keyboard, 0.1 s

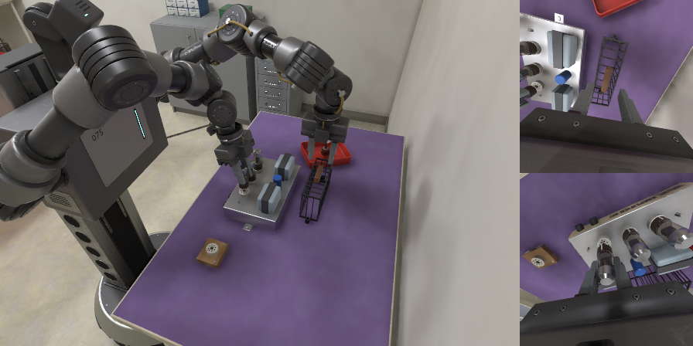R -60 581 631, 20 97 -12, 51 0 86, 25. L 150 529 646, 0 100 0, 93 0 -36, 44. Camera 700, -2 67 74, 100 3 0

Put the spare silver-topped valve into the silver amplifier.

R> f3 x25
